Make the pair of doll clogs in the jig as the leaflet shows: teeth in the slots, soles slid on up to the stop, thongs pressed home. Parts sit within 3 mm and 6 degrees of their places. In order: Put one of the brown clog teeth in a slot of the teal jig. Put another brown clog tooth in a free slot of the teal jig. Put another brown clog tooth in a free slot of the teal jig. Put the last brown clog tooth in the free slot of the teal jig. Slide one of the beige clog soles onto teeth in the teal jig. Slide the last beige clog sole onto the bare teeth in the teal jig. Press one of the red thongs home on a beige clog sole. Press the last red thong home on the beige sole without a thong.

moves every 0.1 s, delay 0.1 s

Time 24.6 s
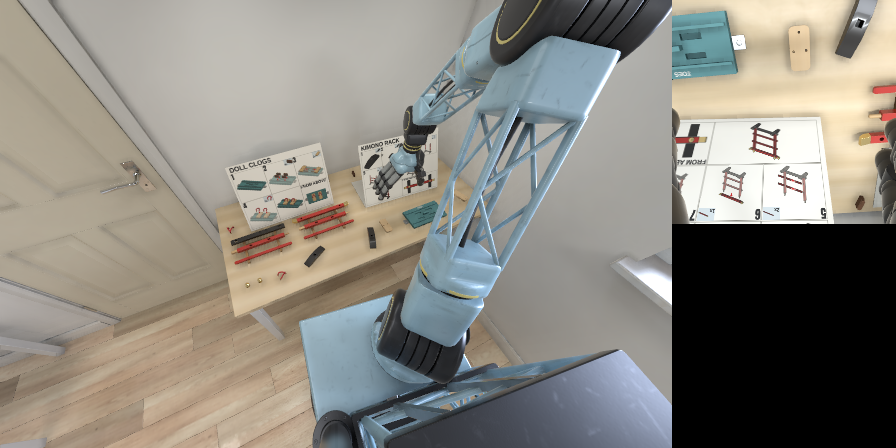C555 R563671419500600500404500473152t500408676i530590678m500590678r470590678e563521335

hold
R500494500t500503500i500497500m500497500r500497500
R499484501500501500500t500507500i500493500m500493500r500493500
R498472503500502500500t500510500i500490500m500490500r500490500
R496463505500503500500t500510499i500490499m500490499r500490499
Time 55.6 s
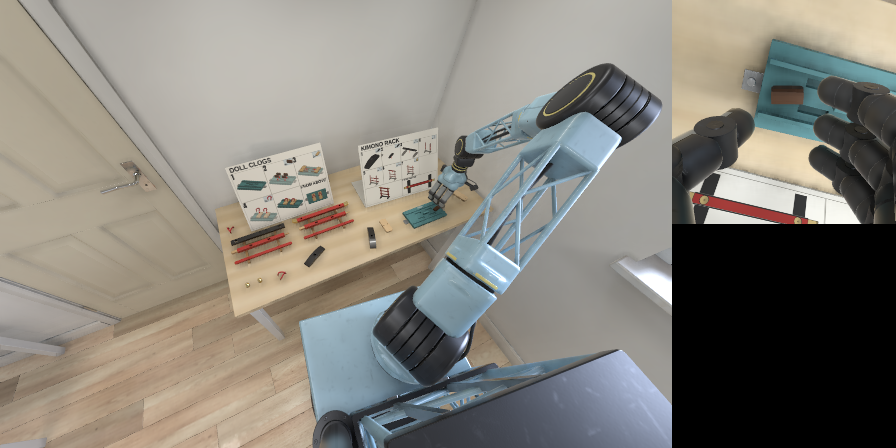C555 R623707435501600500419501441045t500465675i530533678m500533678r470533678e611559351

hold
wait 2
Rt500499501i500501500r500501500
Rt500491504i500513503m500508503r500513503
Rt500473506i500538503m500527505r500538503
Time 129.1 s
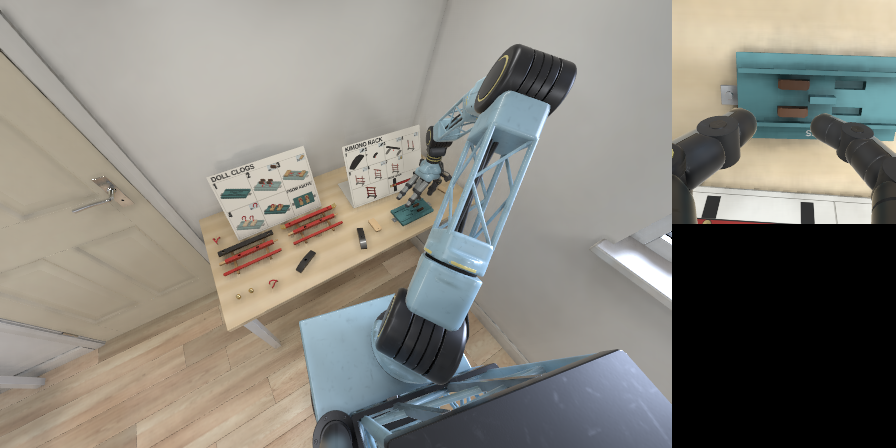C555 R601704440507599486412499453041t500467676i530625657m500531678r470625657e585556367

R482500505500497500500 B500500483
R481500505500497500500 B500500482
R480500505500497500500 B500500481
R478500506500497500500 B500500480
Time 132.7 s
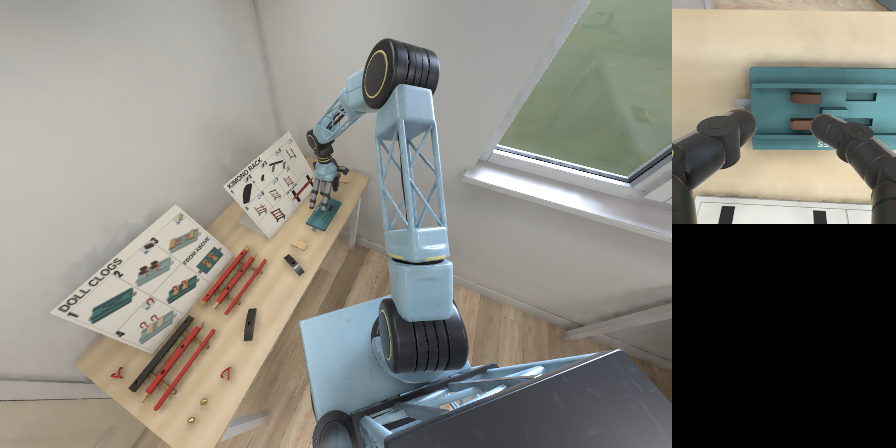C555 R490704441514599492454499411041t500467676i530625657m500531678r470625657e528556377

R472499490500496501500 B500500478
R472500491500495501500 B500500478
R473500491500495500500 B500500479
R473500490500496500500 B500500480
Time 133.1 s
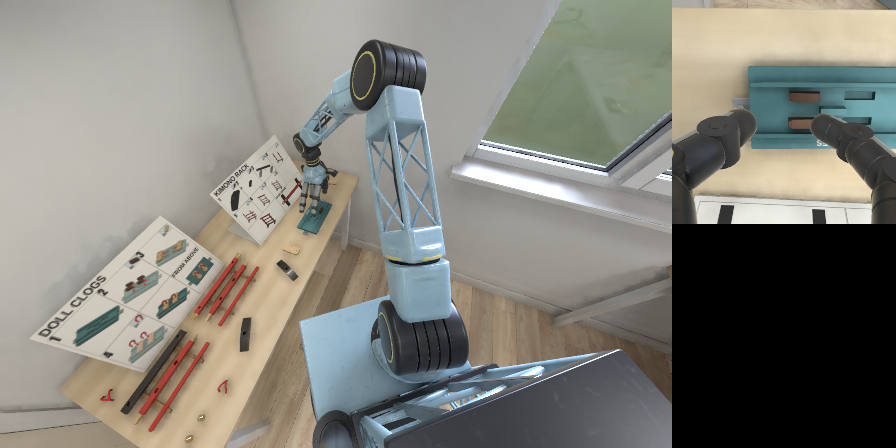C555 R480704437514599493459499409041t500467676i530625657m500531678r470625657e523557376

R475499489500496500500 B500500481
R476500489500496500500 B500500481
R477500490500496500500 B500500481
R478500490500496500500 B500500482
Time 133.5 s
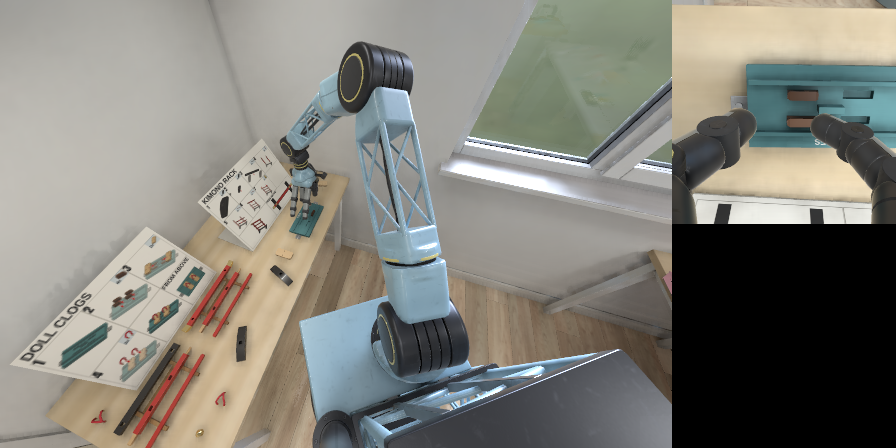C555 R470704433515599494465499406041t500467676i530625657m500531678r470625657e517557375

R479499490500497500500 B500500484
R479500490500497500500 B500500484
R480500491500496500500 B500500485
R482500491 B500500486
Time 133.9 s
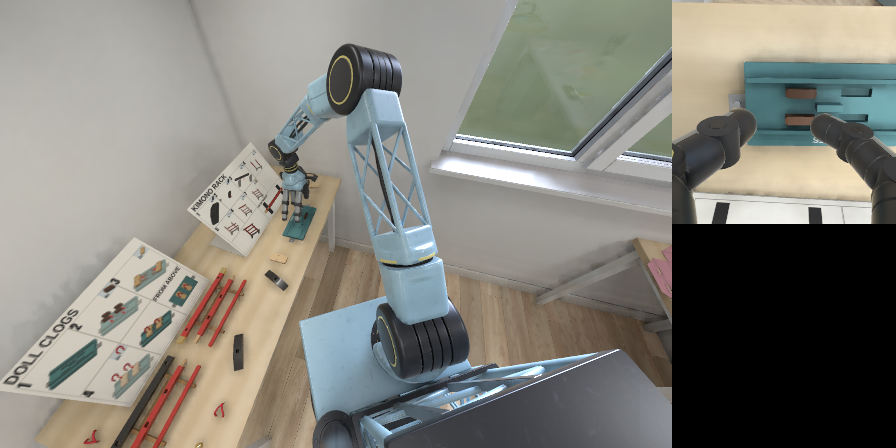C555 R460704429515599495470499405041t500467676i530625657m500531678r470625657e512557374

R483499491500497501500 B500500487
R484500491500497500500 B500500487
R485500492500497500500 B500500488
R485500492500497500500 B500500490
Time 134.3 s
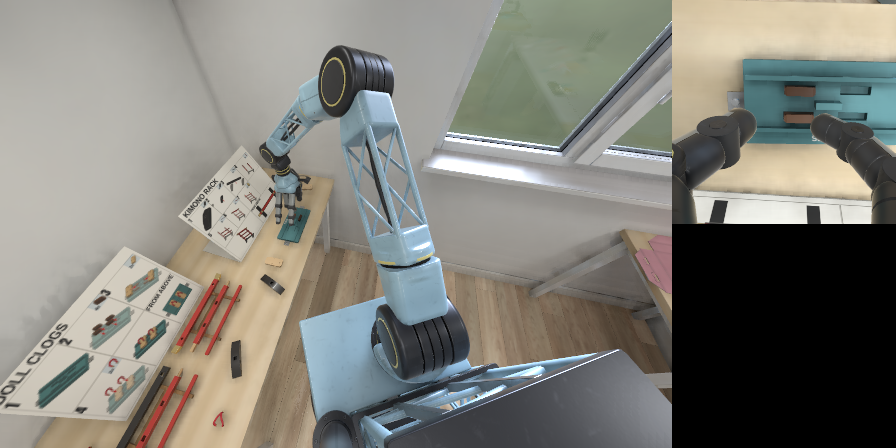C555 R453704425515599495474499403041t500467676i530625657m500531678r470625657e508558373

R487499492 B500500491
R489500492500498500500 B500500491
R490500493500498500500 B500500492
R490500494500498500500 B500500494
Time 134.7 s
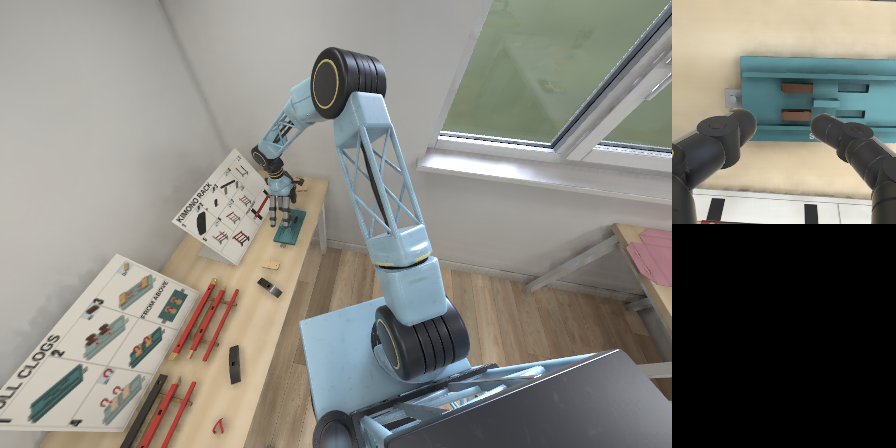C555 R448704422515599496478499403041t500467676i530625657m500531678r470625657e504558372

R491500495 B500500495
R493500495500499500500 B500500495
R495500496 B500500496
R495499497500499500500
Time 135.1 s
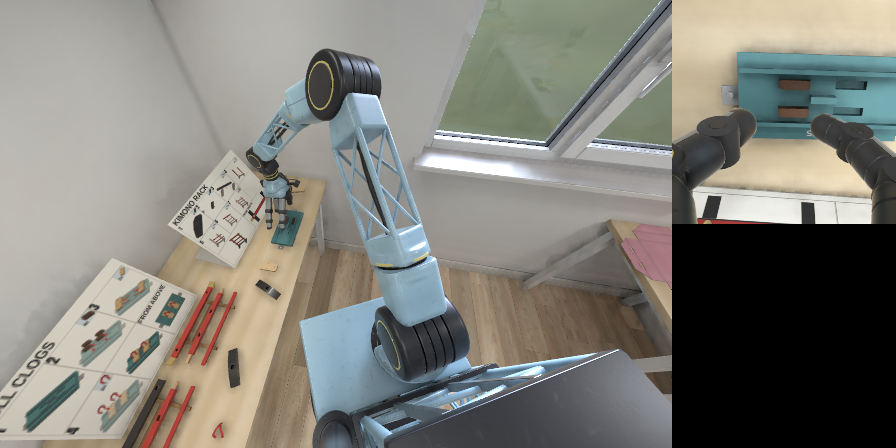C555 R444704420516599496480499402041t500467676i530625657m500531678r470625657e502558372

R495500497 B500500499
R493500495500498500500
R493500493 B501500501
B502500503
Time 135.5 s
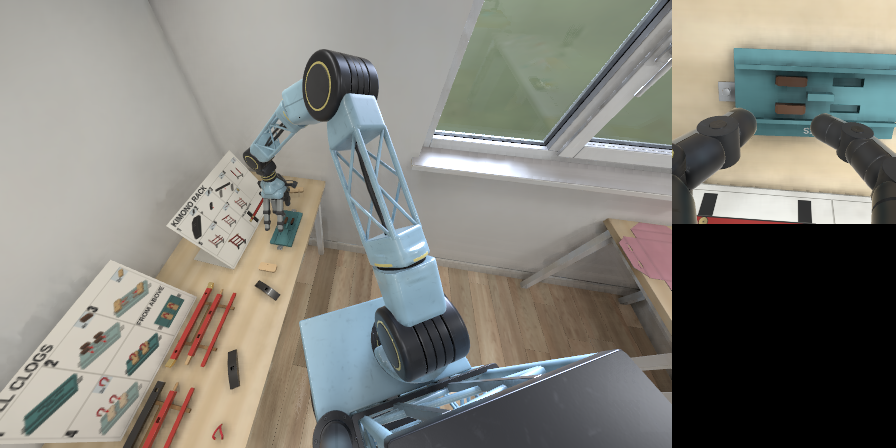C555 R441704418516599496482499402041t500467676i530625657m500531678r470625657e501558371

R501500498 B503500505
R504500498 B504500507
R506499498500501500500 B505500509
R508500498 B506500510
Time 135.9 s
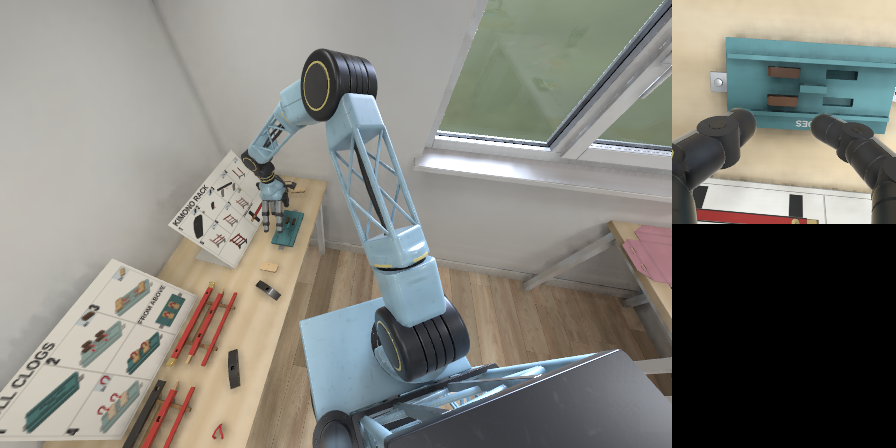C555 R441704416516599497482499402041t500467676i530625657m500531678r470625657e500558371

R511500499500501500500 B507500512
R513500499500502500500 B508500513
R514500499500503500500 B509500515
R516500498 B510500516
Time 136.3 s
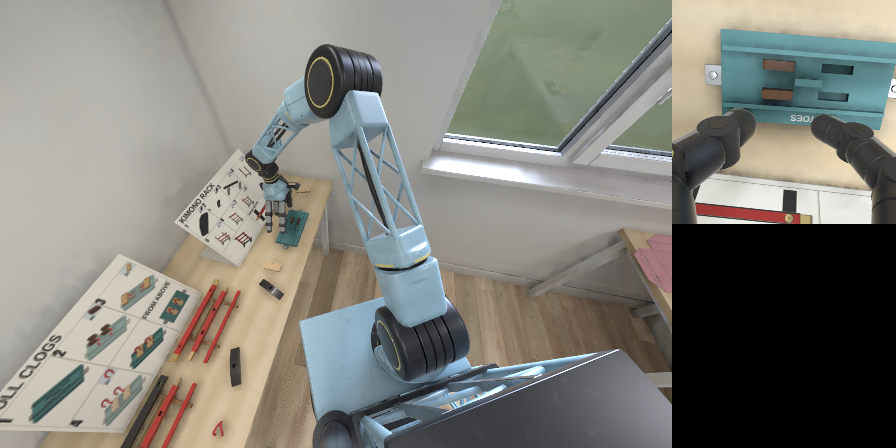C555 R445704416516599497480500402041t500467676i530625657m500531678r470625657e503556370

R518500499500503500500 B511500517
R520499499500503500500 B512500519
R522500499499503500500 B513500520
R522500498499503500500 B513500521
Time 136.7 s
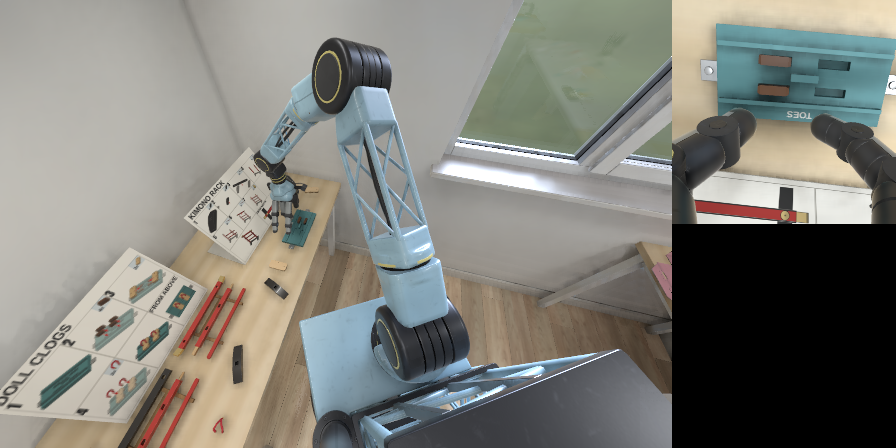C555 R453704415515599496476500403041t500467676i530625657m500531678r470625657e507553369

R525500499500504500500 B514500522
R525499498500504500500 B515500523
R527499498500504500500 B515500524
R528500498500505500500 B515500525
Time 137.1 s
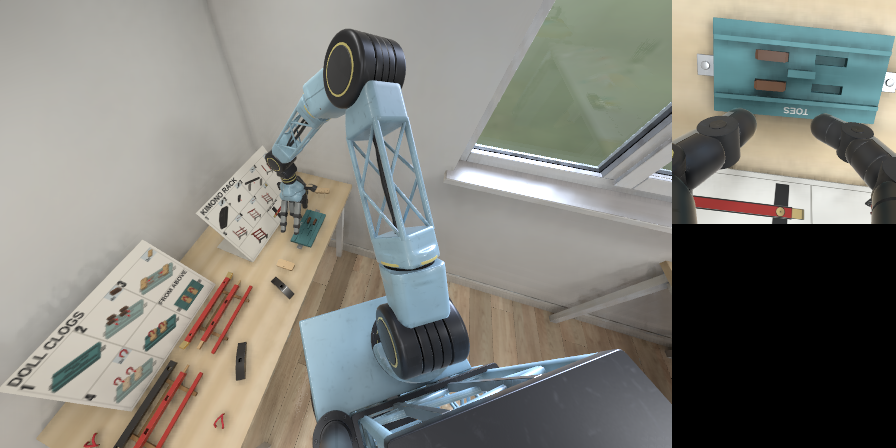C555 R463704415515599495471499404041t500467676i530625657m500531678r470625657e512550369

R529500497500505500500 B515500525
R530500498500505500500 B516500525
R530500498500504500500 B516500525
R531500496499504500500 B516500526
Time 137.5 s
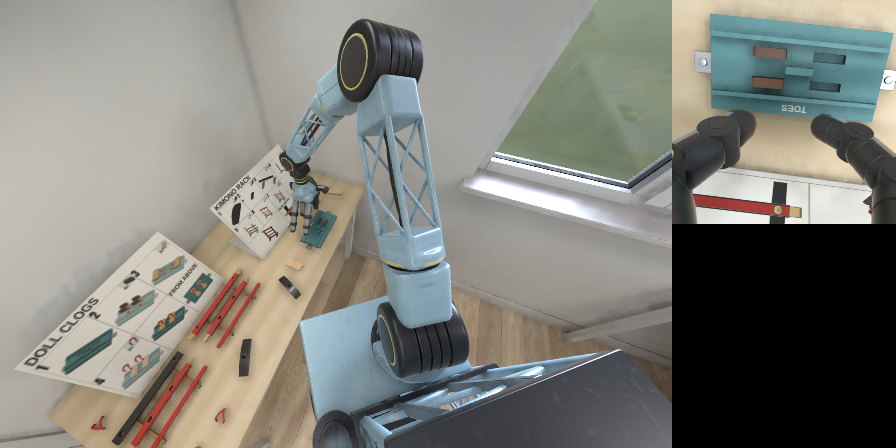C555 R475704414514599494464500407041t500467676i530625657m500531678r470625657e518547367

R530500495499505500500 B516500526
R530499495500505500500 B516500526
R530500495500505499500 B516500526
R531500495500505499500 B516500525
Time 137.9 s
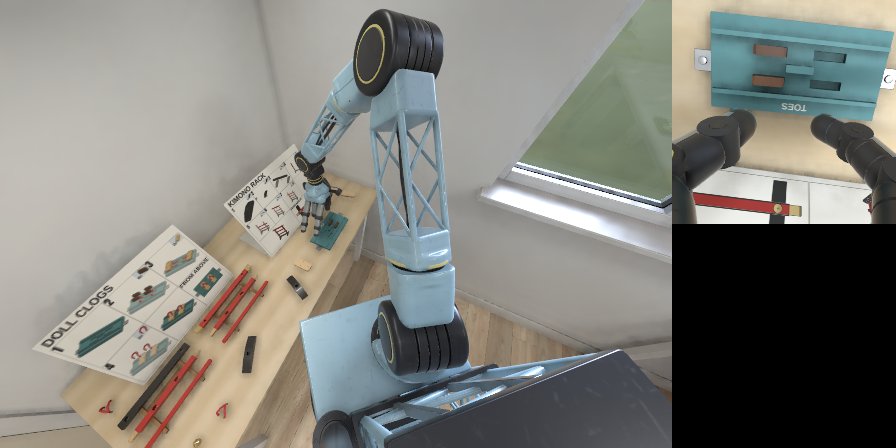C555 R487704412513599493458499409041t500467676i530625657m500531678r470625657e525543366

R531500495500505500500 B516500524
R530499495500505500500 B515500524
R529500493500505500500 B514500524
R527500493500505500500 B514500523
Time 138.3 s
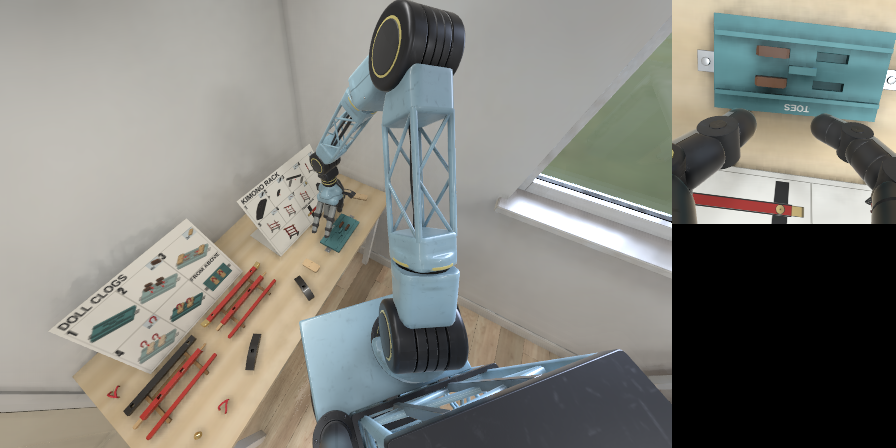C555 R500704410513599492452500412041t500467676i530625657m500531678r470625657e531540364

R528500493499504500500 B514500521
R527499495499504500500 B513500520
R525500494500504500500 B512500519
R523500493500504500500 B511500518
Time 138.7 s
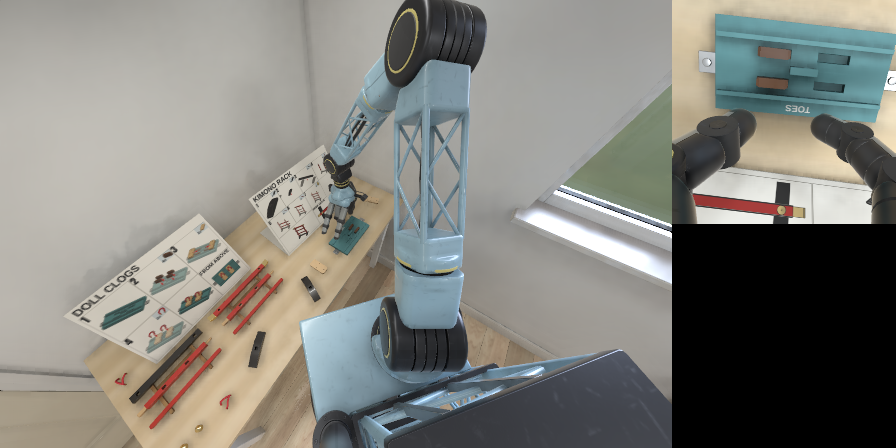C555 R512704407513599491446499416041t500467676i530625657m500531678r470625657e537538361

R522500494500504500500 B510500516
R521500495500504500500 B510500515
R519499495500503500500 B509500513
R517500495500503499500 B508500512
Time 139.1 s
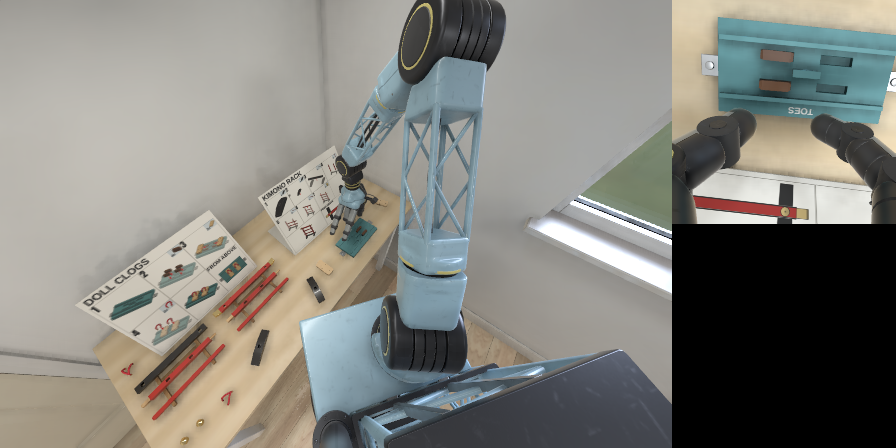C555 R521704405512599491441499419041t500467676i530625657m500531678r470625657e542536360

R515500495500503499500 B506500510
R513500496500502500500 B505500509
R512500498500502500500 B505500507
R510500498500502500500 B504500505
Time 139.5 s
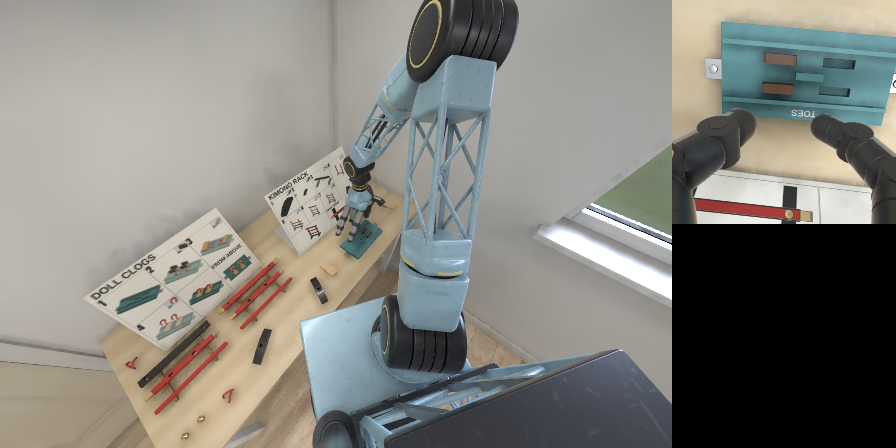C555 R528704403512599490438499422041t500467676i530625657m500531678r470625657e545535359

R507500499
R506499499500501500500 B501500501
R506499500
R504500501500501500500
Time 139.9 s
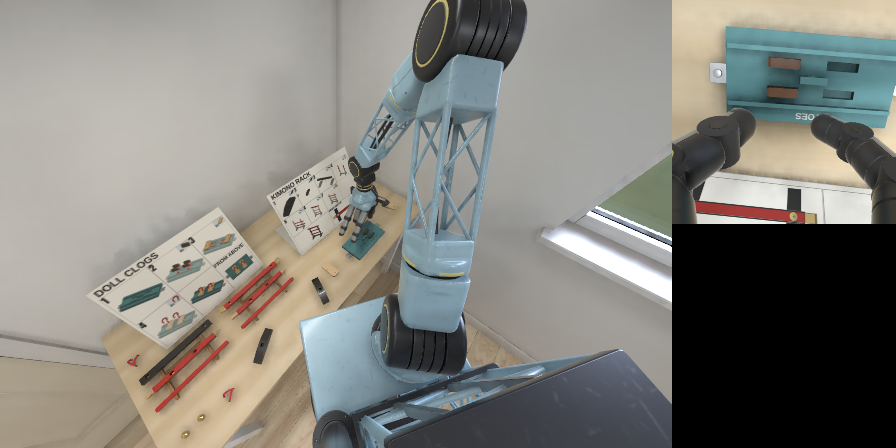C555 R531704402512599490437500423041t500467676i530625657m500531678r470625657e546535358

R502500500
hold
hold
R498493507500501500500
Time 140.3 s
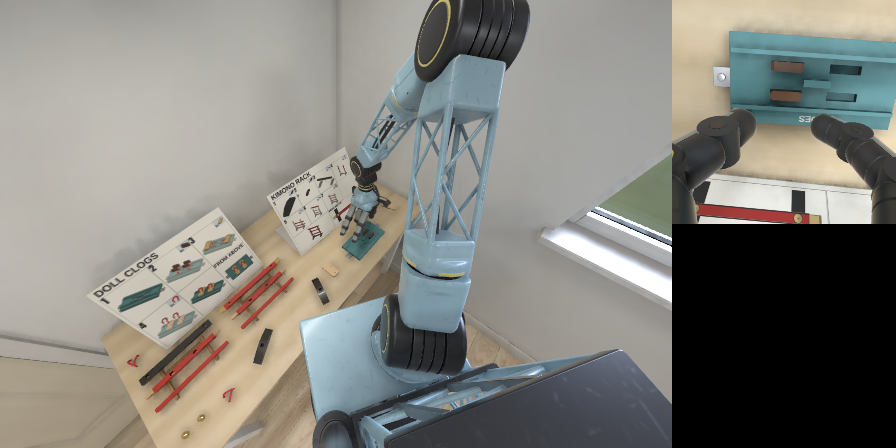C555 R532704402512599490436500423041t500467676i530625657m500531678r470625657e547535358

R495486514500502501500
R492478523499503501500
R490473529499504502500
R486466538499506502500
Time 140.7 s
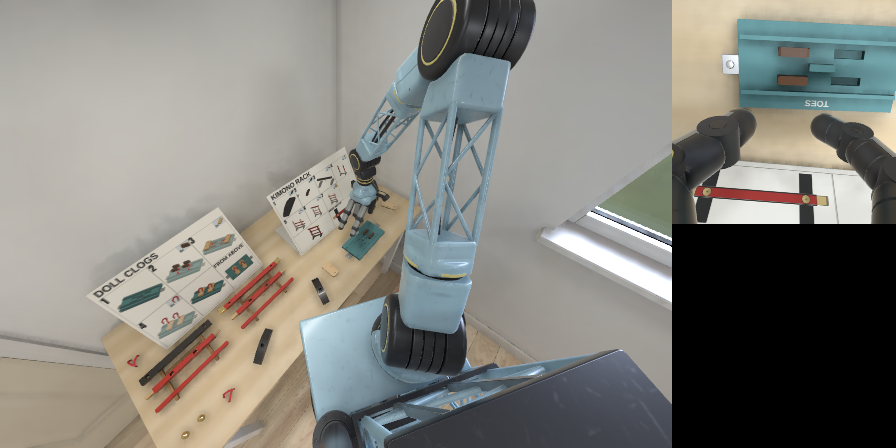C555 R530699408511599489434499425041t500467676i530625657m500531678r470625657e548534357

R485460543499507502500
R484458547498507503500
R486457548498506503500
R485457548499506503500
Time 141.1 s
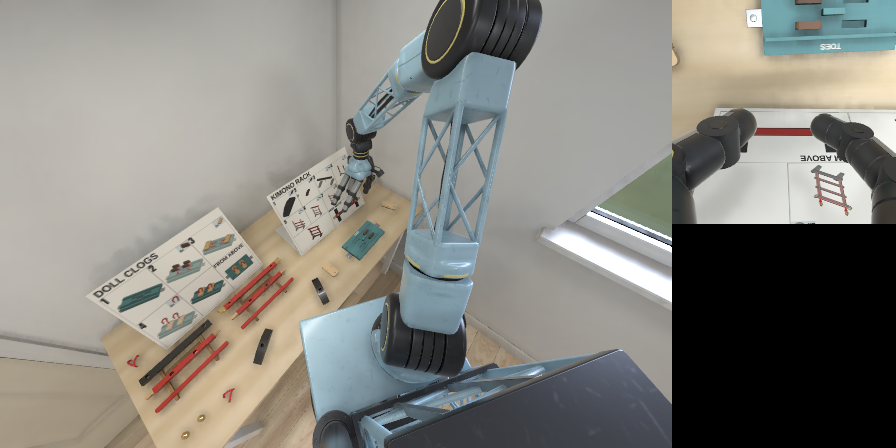C555 R524683425506599487427495431041t500467676i530625657m500531678r470625657e550534356

R482458546500507503500
R482462544500507502500
R483466545499507502500
R484471547499507502500
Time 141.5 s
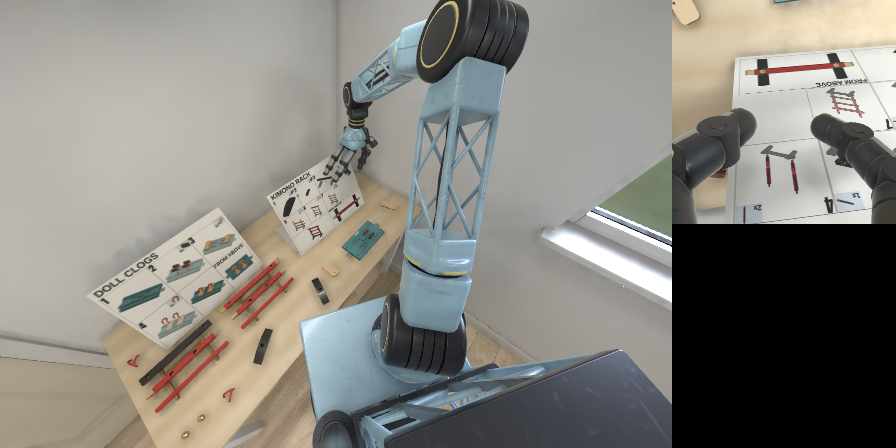C555 R517665444501599485421491439041t500467676i530625657m500531678r470625657e549537360

R485475547500506502500
R485482547501506502500
R485489547501507502500
R487503547501506501500
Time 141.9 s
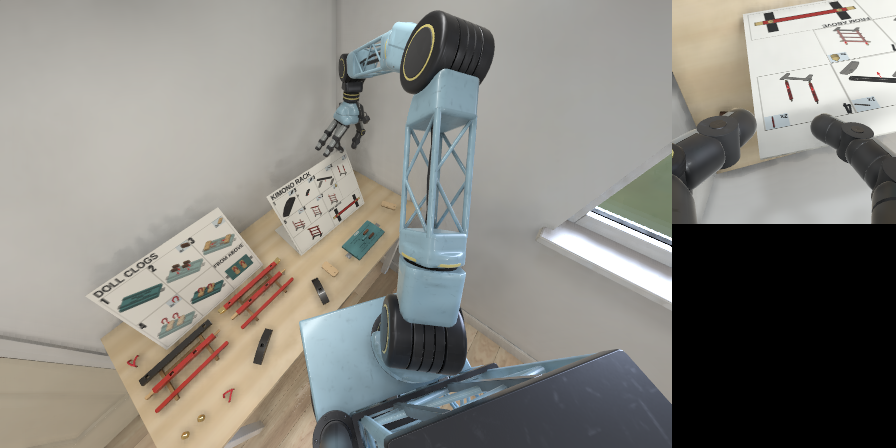C555 R510653466496599485416488447041t500467676i530625657m500531678r470625657e544551373

R489515545502505500500
R493529539502504499500
R498540532503504499500
R501549526503503499500
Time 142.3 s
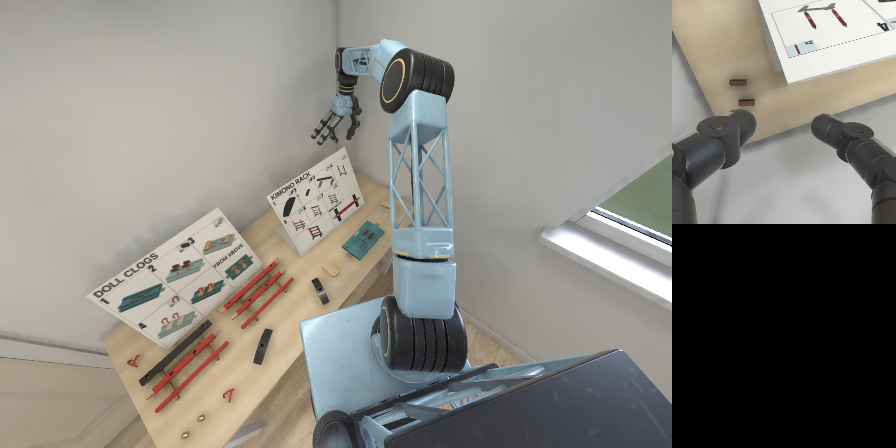C555 R506658482495599486413488453041t500467676i530625657m500531678r470625657e540564383

R504552522504502498500
R504554517505501497500
R504554512505500497500
R505551507505499497500
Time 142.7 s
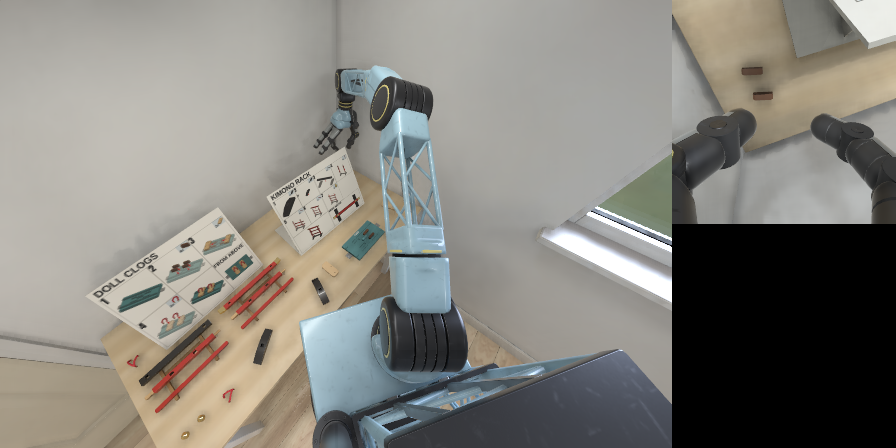C555 R507679491497599489411492456041t500467676i530625657m500531678r470625657e537579390

R507549504505498497500
R508545501505498497500
R509542500505498497500
R509536500505498497500
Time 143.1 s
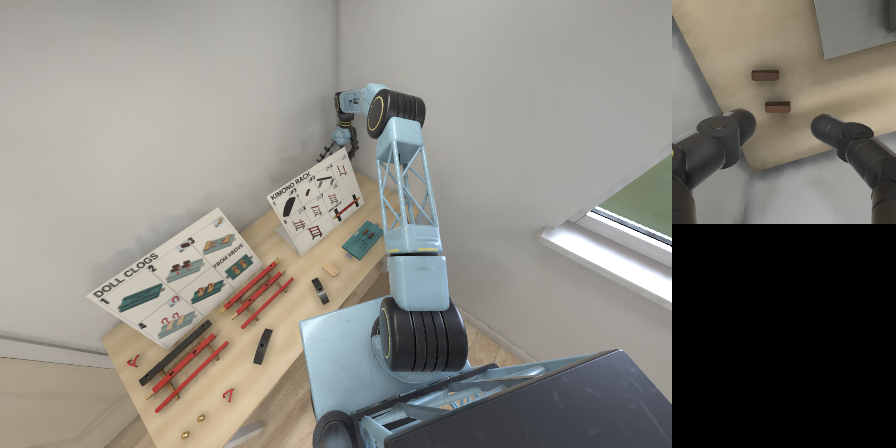C555 R509699493501600495411498454041t500467676i530625657m500531678r470625657e536586393

R508529500504498498500
R506522499503498499500
R504517498503499499500
R502511499502499499500
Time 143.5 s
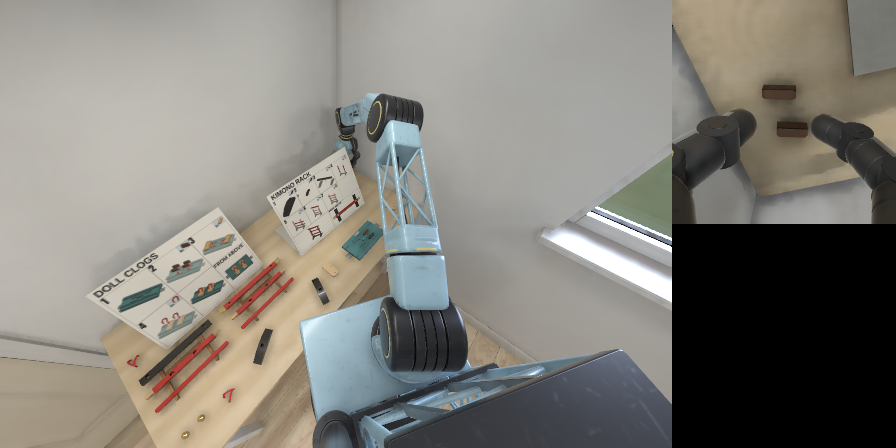C555 R513712494504600500413503451041t500467676i530625657m500531678r470625657e536589394

R501507500
hold
hold
R500499499
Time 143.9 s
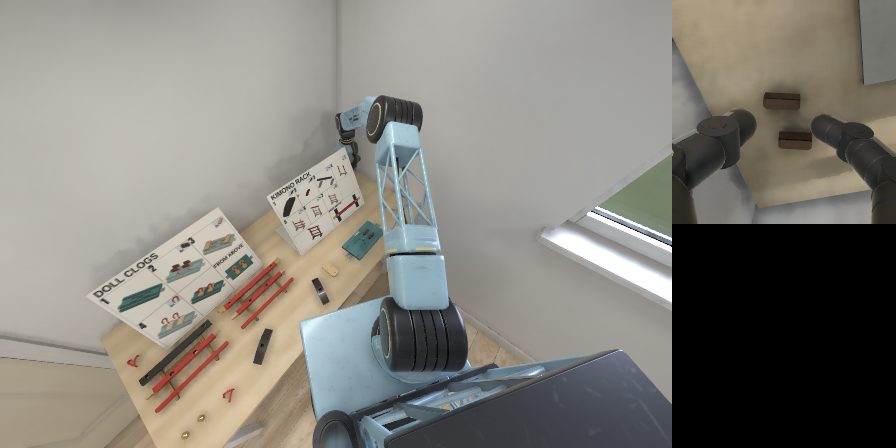C555 R513715493505600502413505450041t500467676i530625657m500531678r470625657e536589394

hold
hold
hold
R501506500
R502513499501499500500
